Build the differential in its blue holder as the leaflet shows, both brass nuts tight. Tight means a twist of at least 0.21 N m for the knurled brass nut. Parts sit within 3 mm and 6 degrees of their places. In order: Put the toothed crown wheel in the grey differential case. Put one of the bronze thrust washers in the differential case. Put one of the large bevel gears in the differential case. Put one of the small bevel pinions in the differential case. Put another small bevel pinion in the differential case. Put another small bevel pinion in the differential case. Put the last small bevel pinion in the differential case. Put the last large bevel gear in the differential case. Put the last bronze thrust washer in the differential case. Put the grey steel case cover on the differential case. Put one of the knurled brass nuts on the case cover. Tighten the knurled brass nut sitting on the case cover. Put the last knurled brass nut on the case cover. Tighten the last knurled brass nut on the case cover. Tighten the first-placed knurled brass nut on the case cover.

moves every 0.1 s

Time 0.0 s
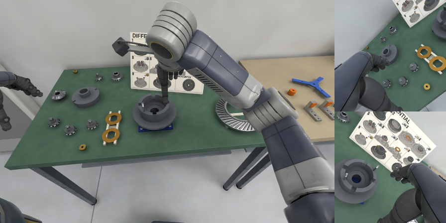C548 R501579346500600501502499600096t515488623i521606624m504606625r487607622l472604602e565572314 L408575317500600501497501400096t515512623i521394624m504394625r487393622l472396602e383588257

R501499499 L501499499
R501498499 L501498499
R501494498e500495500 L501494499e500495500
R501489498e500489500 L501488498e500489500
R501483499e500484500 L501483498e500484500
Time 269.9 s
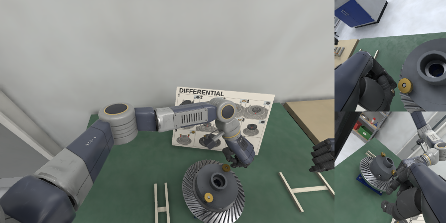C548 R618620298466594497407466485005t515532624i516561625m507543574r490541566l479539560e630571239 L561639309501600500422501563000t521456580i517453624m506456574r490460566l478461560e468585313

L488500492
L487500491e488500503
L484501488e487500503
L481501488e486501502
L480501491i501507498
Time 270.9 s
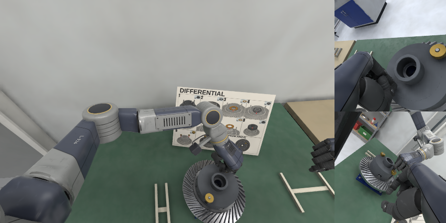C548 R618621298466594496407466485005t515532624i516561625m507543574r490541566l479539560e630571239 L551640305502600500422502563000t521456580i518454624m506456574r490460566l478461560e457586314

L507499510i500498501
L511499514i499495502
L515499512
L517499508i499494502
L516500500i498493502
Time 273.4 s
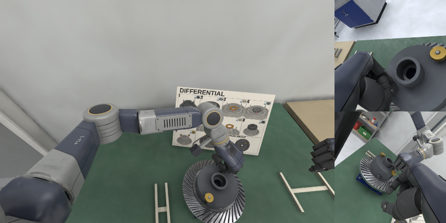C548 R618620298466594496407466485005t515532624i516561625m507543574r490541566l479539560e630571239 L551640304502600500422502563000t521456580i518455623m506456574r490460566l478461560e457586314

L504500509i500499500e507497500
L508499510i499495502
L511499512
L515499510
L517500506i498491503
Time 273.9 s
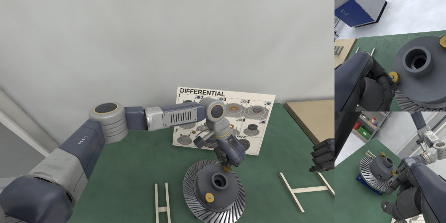C548 R619620298466594497407466485005t515532624i516561625m507543574r490541566l479539560e631571239 L555640311501600500422501563000t521457580i518459622m506456574r490460566l478461560e463585314

L516499500i498490503
L513498494i499493502
L506493495i499497501
L500487497i500498501
L494484494i500499500
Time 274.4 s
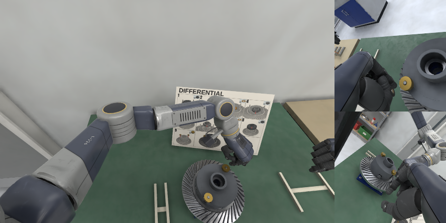C548 R618621298466594497407466485005t515532624i516561625m507543574r490541566l479539560e630571239 L560637310501600500422501563000t521456580i517452625m506456574r490460566l478461560e467584314

L490484490e490492505
L492490492
L496496496
hold
hold
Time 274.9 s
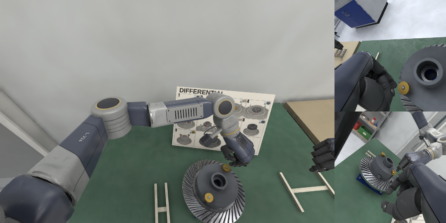C548 R618620298466594497407466485005t515532624i516561625m507543574r490541566l479539560e630571239 L558633308502600500422501563000t521456580i517452624m506456574r490460566l478461560e464581315

hold
Lt499500506i499493502m500500503
Lt498507527i500475505m499497519
Lt496530542i502459503m499477541
Lt495548536i505454498m500453544
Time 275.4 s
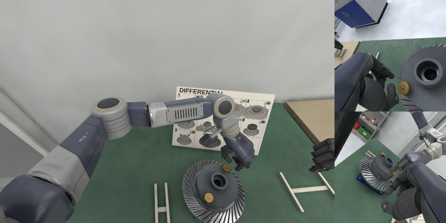C548 R618620298466594496407466485005t515532624i516561625m507543574r490541566l479539560e630571239 L558633308502600500422501563021t518470615i518422629m505447606r490460566l478461560e464581315

Lt496549517i504471497m501442530l501500500
Lt498529502i502482496m501463510
Lt499514498i503489497m501479501
hold
hold
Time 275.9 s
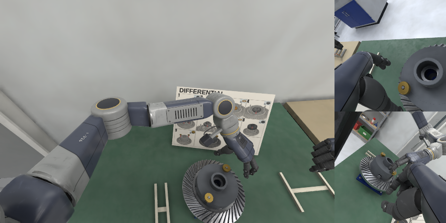C548 R618620298466594496407466485005t515532624i516561625m507543574r490541566l479539560e630571239 L558633308501600500422501563096t515512623i523395624m506394625r490460566l479461560e464581315

L499499498500498500500t500497501i501502501m500501500
L498499498500487500500t500489501i501511501m500511500
L496500497500476500500t500486501i500511501m500513500
L495500497500472499500t500488500i500511500m500512500e479493505
L495500497500471499500t500489500i500510500m500512501e482488505
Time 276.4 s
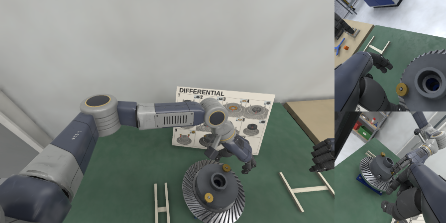C548 R618620298466594496407466485005t515532624i516561625m507543574r490541566l479539560e630571239 L557633307502600500405501532075t515497624i524408626m506408625r490460566l479461560e457580316

L495500497500471500500t500487500i500511500m500512500e486487504
L495501497500473500500t500487500i500511500m500512500
L497504498500483500500t500489500i500511500m500512500
L498507499t500501500i500503500m500501500
L498511499t501492499i500504499m500505499r500500499l500499499
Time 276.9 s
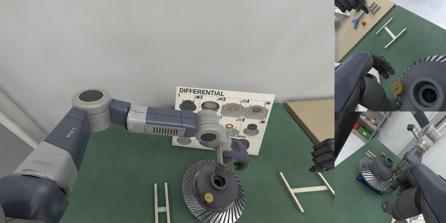C548 R618620298466594496407466485005t515532624i516561625m507543574r490541566l479539560e630571239 L556636306501600501400501502048t515485625i524422626m506422625r490460566l479461560e453576317

L498513499t500499500i500504500m500504500r500500499l500499500
L498511499t500496500i500505500m500505500r500499500
L499507499t500495500i500503500m500503500r500499500
Lt501479495i499510498m500509497r500500498l500500498
Lt500496499i500503499m500503499r500501500l500501500
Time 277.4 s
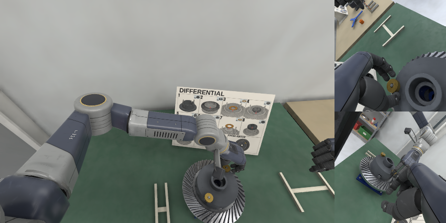C548 R618620298466594496407466485005t515532624i516561625m507543574r490541566l479539560e630571239 L556640306501600501400501502026t515472623i523431625m506431624r490459565l478460559e453579317

Lt500505501i500499501m500498501
Lt499509502i501495501
Lt500506501
Lt500501500
hold
L498499499
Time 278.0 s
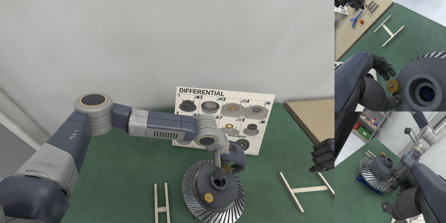C548 R618620298466594496407466485005t515532624i516561625m507543574r490541566l479539560e630571239 L556640306501600501400501502038t515480624i524427625m506427625r490460566l478461559e453579317

hold
hold
hold
Lt500491500i500508500m500509500
L498499499t500496500i500502500m500502500
Lt501484497i499507499m500508498r500499498l501499498
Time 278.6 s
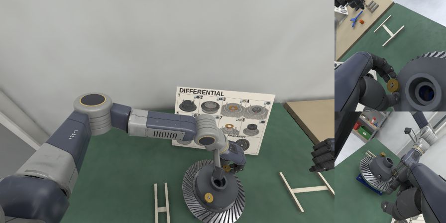C548 R618620298466594496407466485005t515532624i516561625m507543574r490541566l479539560e630571239 L555640306501600501400501502028t515474624i524431625m506432626r490460566l478461559e453579317

L498499499500501500500t500496500i500505500m500506500r500499500l501500500
L497500499500513500500t500502500i500504500m500505500
L495500499500527500500t500496499m500502499r500500501l500500501
L492500500500535500500t501480494i498508497m500508496r500500498l500499498
L491500501500541500500t503468487i497516494m499515492r500500497l500500497e516509496
